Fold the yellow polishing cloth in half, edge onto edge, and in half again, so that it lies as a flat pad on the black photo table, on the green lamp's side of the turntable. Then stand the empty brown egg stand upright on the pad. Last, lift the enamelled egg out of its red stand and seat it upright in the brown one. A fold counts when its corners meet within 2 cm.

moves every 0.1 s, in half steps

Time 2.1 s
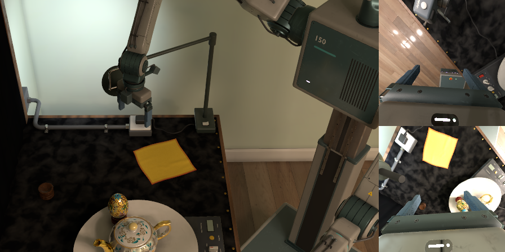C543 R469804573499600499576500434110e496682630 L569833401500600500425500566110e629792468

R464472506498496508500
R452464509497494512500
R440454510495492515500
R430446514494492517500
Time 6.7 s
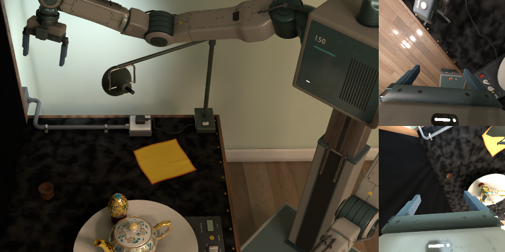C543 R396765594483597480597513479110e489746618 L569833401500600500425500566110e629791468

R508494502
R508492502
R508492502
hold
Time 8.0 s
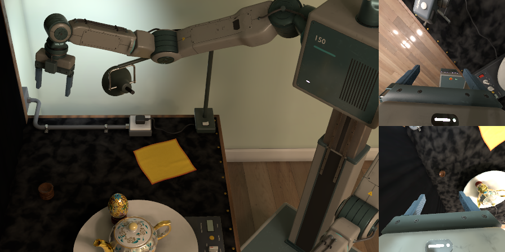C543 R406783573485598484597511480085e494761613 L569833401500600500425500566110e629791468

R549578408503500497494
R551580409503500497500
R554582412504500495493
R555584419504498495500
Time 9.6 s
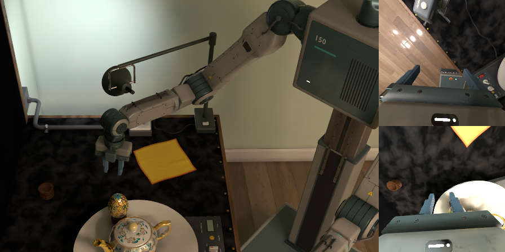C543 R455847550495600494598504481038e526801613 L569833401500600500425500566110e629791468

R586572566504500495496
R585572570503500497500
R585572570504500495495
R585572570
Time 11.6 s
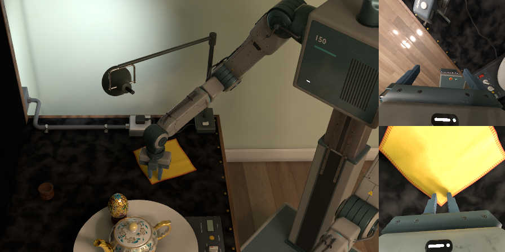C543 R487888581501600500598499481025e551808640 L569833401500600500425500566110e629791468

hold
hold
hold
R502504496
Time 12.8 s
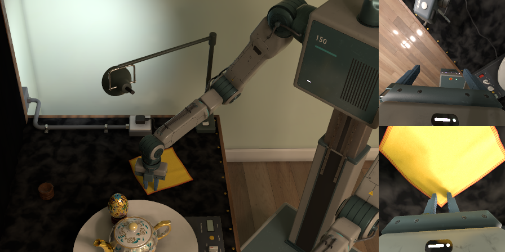C543 R484889567500600501598500482025e550813625 L569833401500600500425500566110e629791468

R486502439
R486502439
R487498441
R491474458
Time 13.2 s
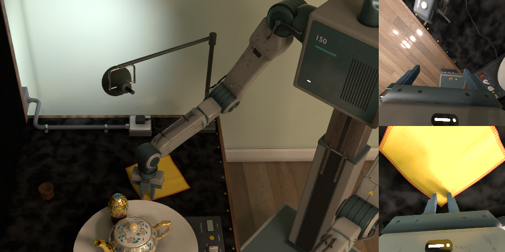C543 R481889557500600501598500481025e548814615 L569833401500600500425500566110e629791468

R495448478500498500500
R489430510500490500500
R481434537500480500500
R471458559500468500500
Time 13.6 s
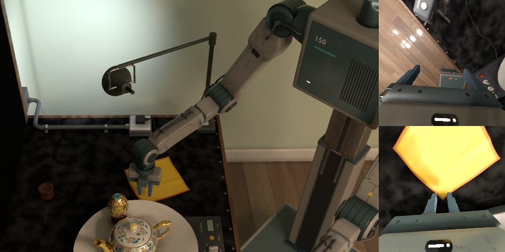C543 R479879556500600501599500487025e546813617 L569833400500600500425500566110e629791468

R465482572500460500500
R460498576500456500500
R458502577500456500500
R458502577500456500500
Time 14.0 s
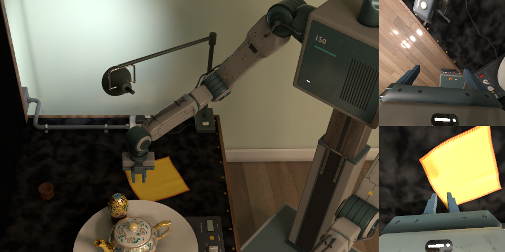C543 R472878569500600500599500512025e540808626 L569833401500600500425500566110e629791468

R459502580500454500500
R461502579500454500500
R463502575500458500500
R476500553500472500500
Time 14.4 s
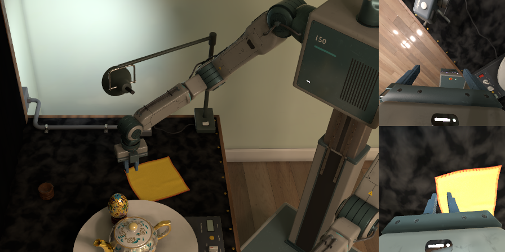C543 R464879582500600501592500538025e536803635 L569833401500600500425500566110e629791468

R487498527
hold
hold
hold
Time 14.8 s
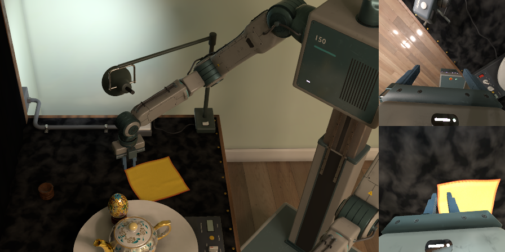C543 R463879586500600500590500544025e535801636 L569833401500600500425500566110e629791468

hold
hold
R500498500
hold
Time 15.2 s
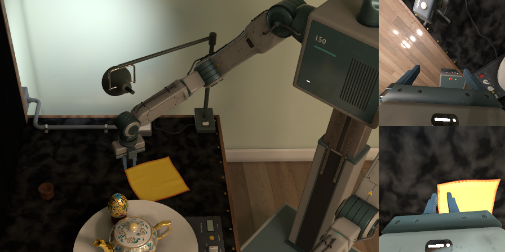C543 R462879586500600500590500544025e535801636 L569833401500600500425500566110e629791468

hold
hold
R501522516500498500500
R500544529
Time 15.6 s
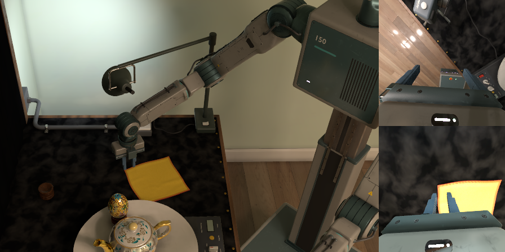C543 R462881587500600501590500544025e535801636 L569833401500600500425500566110e629791468

R500556529
R501546516
R502528505499500502500
R504512502499500502496
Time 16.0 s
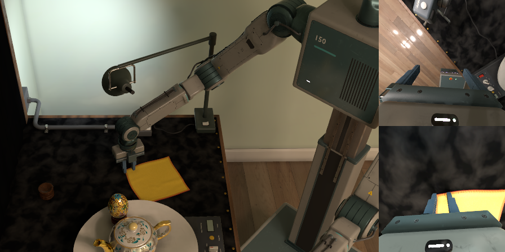C543 R462889590500600500590500544025e535803634 L569833401500600500425500566110e629791468

R505502503
R509502504
R509502504500500500496
R511502505
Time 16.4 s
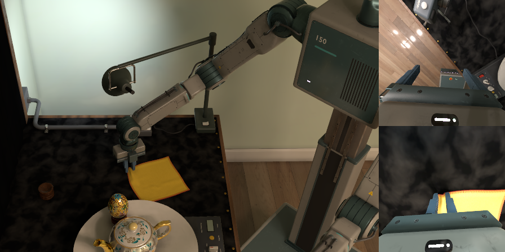C543 R462889590500600500590500544017e536803634 L569833401500600500425500566110e629791468

R513502506500500500496 L502498501
R515502507
R513502506500500500496
R513502506
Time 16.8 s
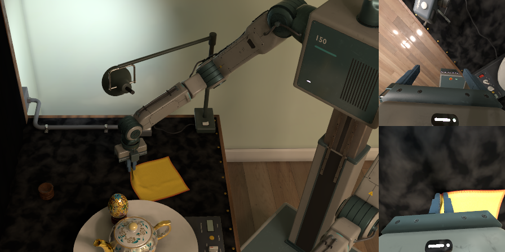C543 R464889591499600500590501545008e537803636 L569833401500600500425500566110e629791468

R509502504500500500497
hold
R505502503500500500497
hold
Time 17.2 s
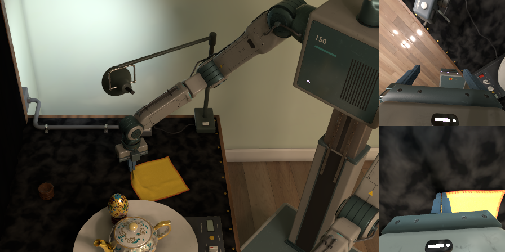C543 R464889591499600500589501545002e537803637 L569833401500600500425500566110e629791468

hold
R509478491501500498505
R513456477
R513438462
R517438453
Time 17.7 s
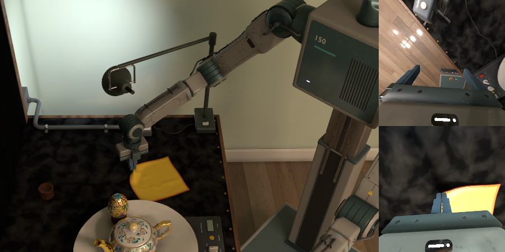C543 R465885589500600500589500545002e537802638 L569833401500600500425500566110e629791468

R520450443
R522466433
R522484429
R524498429
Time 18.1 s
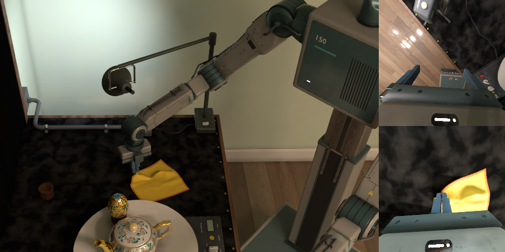C543 R469877577500600500589500545002e538805633 L569833401500600500425500566110e629791468

R522512433
R521520439
R519528445
R516530450
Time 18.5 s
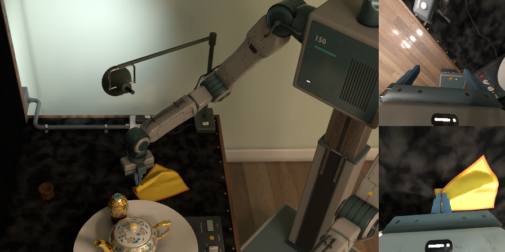C543 R472880567500600500589500545002e541809623 L569833401500600500425500566110e629791468

R513522466
hold
hold
hold
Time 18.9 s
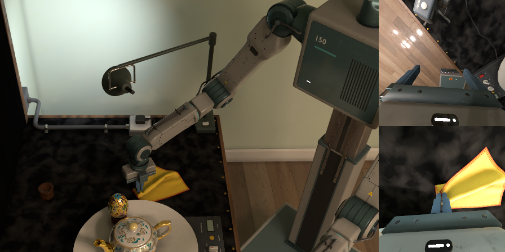C543 R474884562500600500589500545002e542811618 L569833401500600500425500566110e629791468

hold
R502494501512500508500
R500490500526500514500
R501486498537500519500
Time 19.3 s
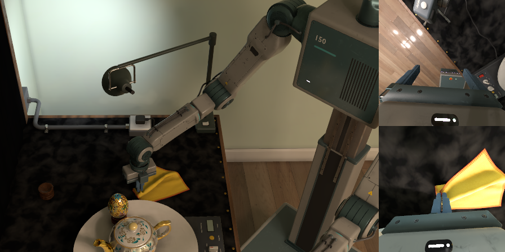C543 R474883562497600506589500545002e544812616 L569833401500600500425500566110e629791468

R500484500543500522500
R504486502543500522500
R504488502542500524500
R502488501540502523500
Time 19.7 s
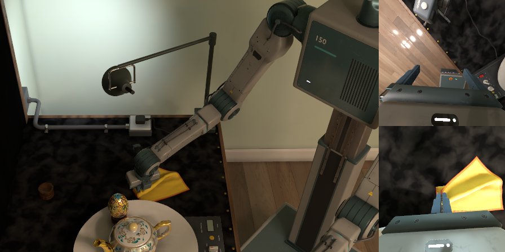C543 R473881562484594530589501545002e549815606 L569833401500600500425500566110e629791468

R502488501540500523500
R502490501541500521500
R502490501539500520500
R502492501528500515500
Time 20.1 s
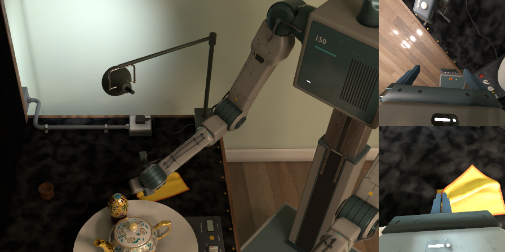C543 R473880562474583549589501545002e553816595 L569833401500600500425500566110e629791468

hold
hold
hold
hold
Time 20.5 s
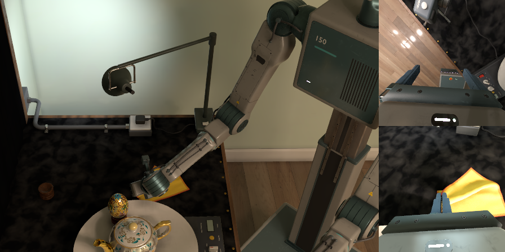C543 R473880562470577557589502545002e554816592 L569833401500600500425500566110e629791468

hold
R502498501500500500538
hold
hold
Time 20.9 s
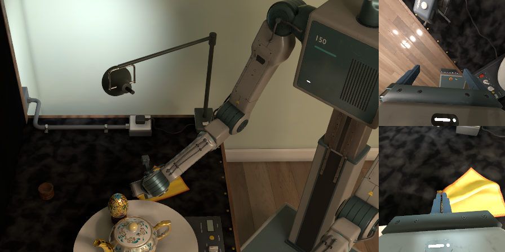C543 R473880562470577557589502545002e554816592 L569833401500600500425500566110e629791468

hold
hold
R502496501
hold
hold
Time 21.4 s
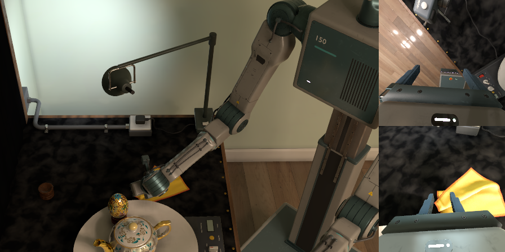C543 R473880562470577557589502545040e554816592 L569833401500600500425500566110e629791468

R504480502495500497500
R505450503483498490500
R511436514476490485497
R519448531475478482500
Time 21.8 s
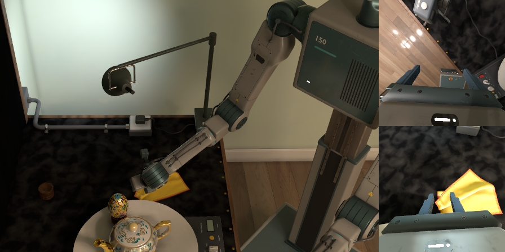C543 R474873562473582550589501546040e554817598 L569833400500600500425500566110e629791468

R528474548481468485500
R533492557484462486500
R535500558488460488500
R534504560491458487496
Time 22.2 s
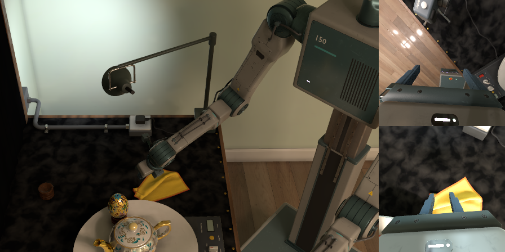C543 R479871571471589535577500564037e557817618 L569833401500600500425500566110e629791468

R534504560491458487500
R536504561490458489496
R536504561488460488500
R538504561488460488496
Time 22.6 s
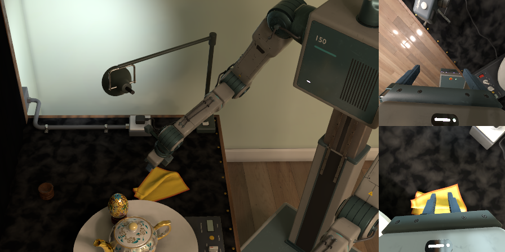C543 R485872582471593522558499581029e559812639 L569833401500600500425500566110e629791468

R530502549490466489500
R520500529
hold
hold
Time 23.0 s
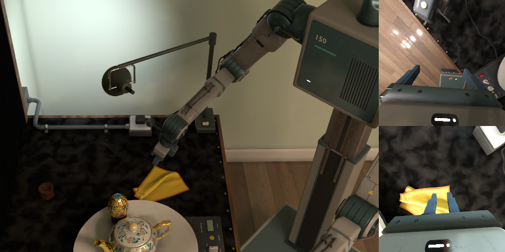C543 R488873588472595514545500589025e559806651 L569833401500600500425500566110e629791468

hold
hold
R493522510499498497500
R485548517498498495500
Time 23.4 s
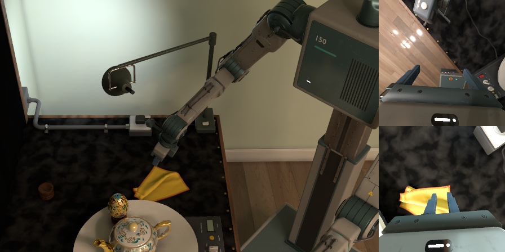C543 R488873588473595514545500589025e559806651 L569833401500600500425500566110e629791468

R479566521498498495500
R480566519498498495500
R488556512497498497500
R495544506
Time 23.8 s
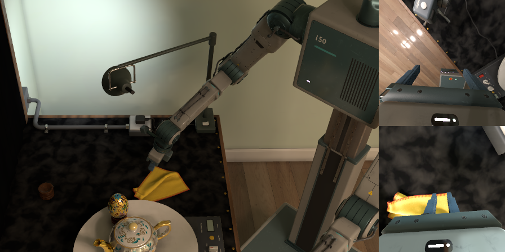C543 R485884591476596512544499590025e558807648 L569833401500600500425500566110e629791468

R501524503
R502508501500500500496
R501502498
R500502496
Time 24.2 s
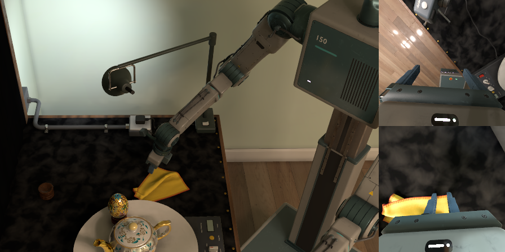C543 R484888591476596512544500590025e558808647 L569833401500600500425500566110e629791468

R498502495
R497502492500500500496
R495502491
R496502489499500502496
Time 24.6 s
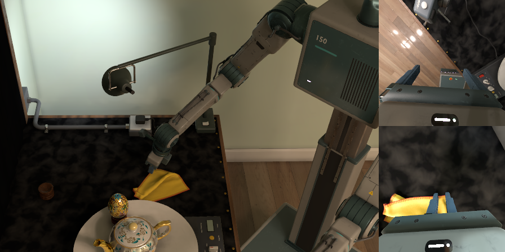C543 R484888590477597512543499590017e558808645 L569833401500600500425500566110e629791468

R496502489
R497502492500500500496
R498502495
R499502497500500500497
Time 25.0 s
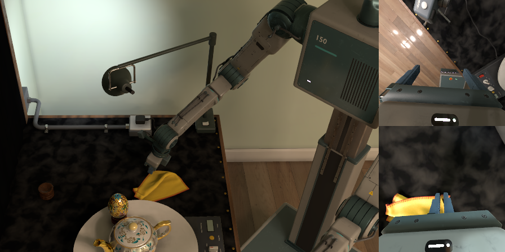C543 R483888589477596512543499590008e557809644 L569833401500600500425500566110e629791468

R501502498
R500502500500500500497
hold
hold
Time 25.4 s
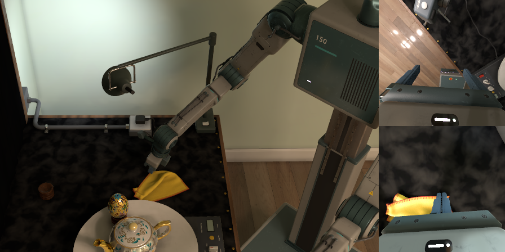C543 R483888589477596512543499590001e557809644 L569833401500600500425500566110e629791468

R511484494506510507505
R522466490513520515500
R531452486517528521500
R534450487520530523500
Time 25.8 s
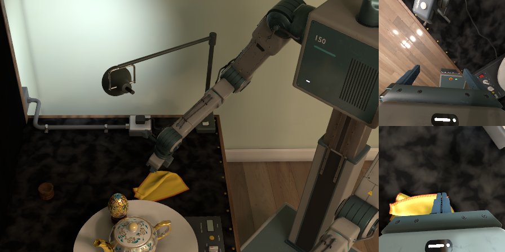C543 R485884587472594520551497586001e561811641 L569833401500600500425500566110e629791468

R537458486520530523500
R541468483521530521500
R541478482521530521500
R542484480521530521500
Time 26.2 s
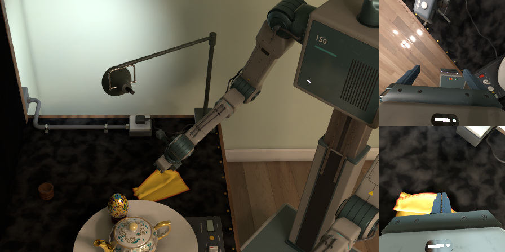C543 R491879585466587534565495576001e570817632 L569833401500600500425500566110e629791468

R544490481521530521500
R546494482521528521500
R546500482520528523500
R546504482520528523500
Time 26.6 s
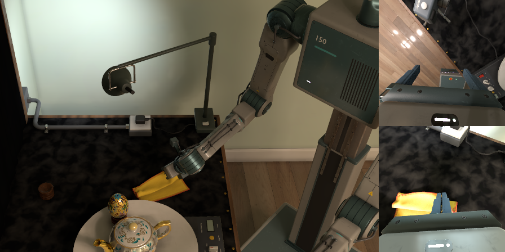C543 R498877582463578551578496563001e580821619 L569833401500600500425500566110e629791468

R546512482521530521500
R543516482519528520500
R531512486514520513500
hold
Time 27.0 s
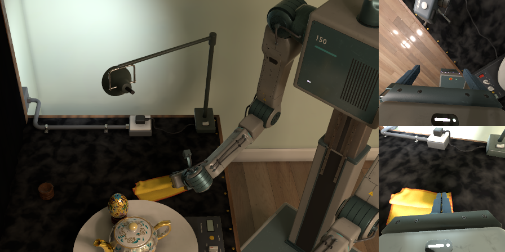C543 R507880578464565567588500547001e585822607 L569833400500600500425500566110e629791468

hold
R503498503500500500500
hold
hold
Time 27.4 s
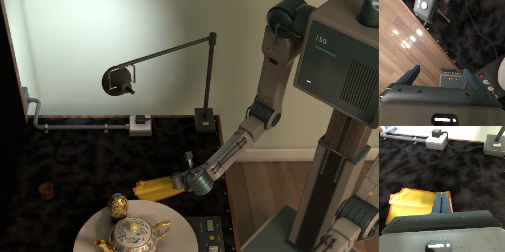C543 R507880578465564568589500546001e585822606 L569833401500600500425500566110e629791468

hold
R495498497500486500500
R487498494498472499500
R483498494498462499500
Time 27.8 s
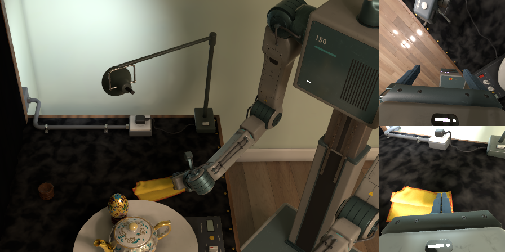C543 R506880577460564566585500552001e587822607 L569833400500600500425500566110e629791468

R482498492496460498500
R482498492496460498500
R481498489496460498500
R483498490498460499500
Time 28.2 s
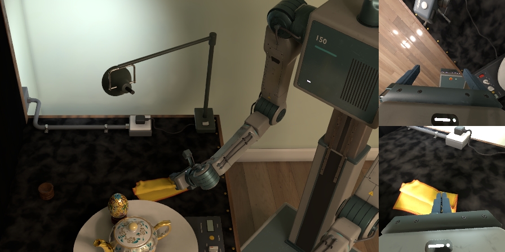C543 R503880576447566553571500571001e591822612 L569833401500600500425500566110e629791468

R484498491498462499500
R489498495498472499500
hold
hold
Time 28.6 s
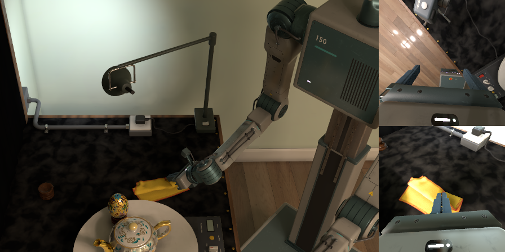C543 R500880574439567542557500582001e593821617 L569833401500600500425500566110e629791468

hold
hold
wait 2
R501498503
hold
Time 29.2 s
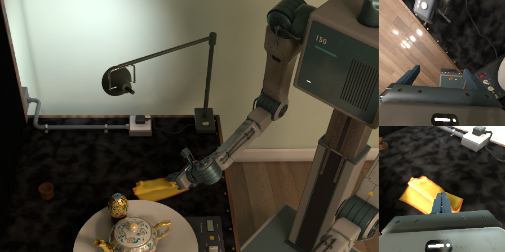C543 R500880574439567542557500582001e593821617 L569833401500600500425500566110e629791468

hold
R506482505505514504500
R512464508509528509500
R517450510512538512500
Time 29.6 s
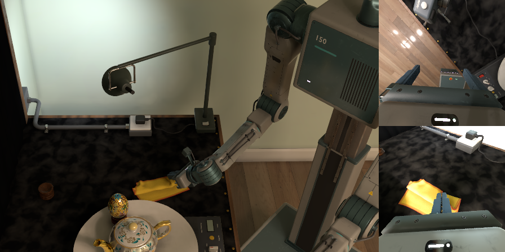C543 R501877575441564550564500577001e593822615 L569833401500600500425500566110e629791468

R520450509515542516500
R521462503518540517500
R522476495520536518500
R522494486523528517500
